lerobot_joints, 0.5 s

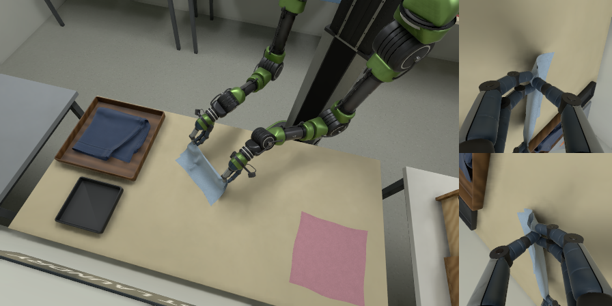R joints -15 5 100 -27 -36 -151, 658 -116 78, 53 1 -85, -85 4 -53, 0, tips 0 -2 144, 12 8 147, -12 6 146. L joints -16 5 100 -30 -37 -148, 655 112 78, 54 0 -84, 84 6 53, 0, tips 0 4 145, 12 -13 143, -12 -6 147. Torso joints 607. Base. Camera 889 399 1016, -30 -36 -88, -80 60 3
{"right_j1.pos": -14.9, "right_j2.pos": 4.9, "right_j3.pos": 100.0, "right_j4.pos": -26.6, "right_j5.pos": -36.2, "right_j6.pos": -151.1, "right_grip.pos": 0, "right_thumb_x.pos": 0.0, "right_thumb_y.pos": -2.2, "right_thumb_z.pos": 143.6, "right_index_x.pos": 11.5, "right_index_y.pos": 7.9, "right_index_z.pos": 146.7, "right_middle_x.pos": -11.5, "right_middle_y.pos": 6.1, "right_middle_z.pos": 146.2, "left_j1.pos": -16.0, "left_j2.pos": 4.7, "left_j3.pos": 100.2, "left_j4.pos": -29.7, "left_j5.pos": -37.0, "left_j6.pos": -147.9, "left_grip.pos": 0, "left_thumb_x.pos": 0.0, "left_thumb_y.pos": 3.5, "left_thumb_z.pos": 144.8, "left_index_x.pos": 11.5, "left_index_y.pos": -12.6, "left_index_z.pos": 143.3, "left_middle_x.pos": -11.5, "left_middle_y.pos": -6.1, "left_middle_z.pos": 147.2, "t1.pos": 607.3, "forward.pos": 0.0, "left.pos": 0.0, "turn_left.pos": 0.0}

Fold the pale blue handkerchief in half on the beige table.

{"right_j1.pos": -16.9, "right_j2.pos": -3.4, "right_j3.pos": 101.3, "right_j4.pos": -43.1, "right_j5.pos": -26.3, "right_j6.pos": -134.3, "right_grip.pos": 0, "right_thumb_x.pos": 0.0, "right_thumb_y.pos": 21.6, "right_thumb_z.pos": 128.2, "right_index_x.pos": 11.5, "right_index_y.pos": -15.3, "right_index_z.pos": 134.3, "right_middle_x.pos": -11.5, "right_middle_y.pos": -14.8, "right_middle_z.pos": 134.4, "left_j1.pos": -18.3, "left_j2.pos": -3.6, "left_j3.pos": 101.4, "left_j4.pos": -47.1, "left_j5.pos": -28.0, "left_j6.pos": -130.2, "left_grip.pos": 0, "left_thumb_x.pos": 0.0, "left_thumb_y.pos": -22.7, "left_thumb_z.pos": 127.4, "left_index_x.pos": 11.5, "left_index_y.pos": -1.2, "left_index_z.pos": 138.8, "left_middle_x.pos": -11.5, "left_middle_y.pos": 18.1, "left_middle_z.pos": 134.2, "t1.pos": 607.3, "forward.pos": 0.0, "left.pos": 0.0, "turn_left.pos": 0.0}
